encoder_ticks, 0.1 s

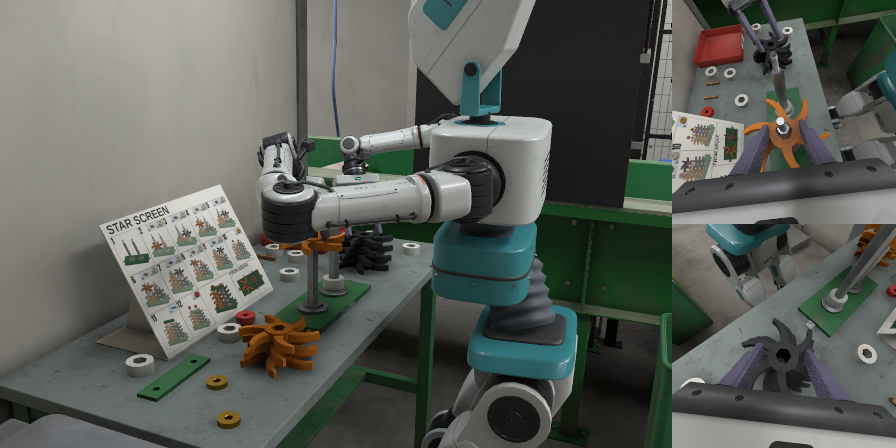R joints 89 62 -100 76 125 -93 -113, 420 -330 104, -33 47 -82, 82 58 0, 76. L joints 86 43 -78 108 107 -69 -30, 423 29 201, -3 -57 -82, -100 6 0, 54. Torso joints 332. Base. Camera -137 1348 630, 34 -90 -27, -93 -36 1
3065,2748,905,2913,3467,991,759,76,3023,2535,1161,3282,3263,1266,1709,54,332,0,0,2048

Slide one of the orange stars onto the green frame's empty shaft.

3065,2748,906,2913,3467,991,759,76,2964,2541,1137,3286,3211,1310,1687,43,332,0,0,2048
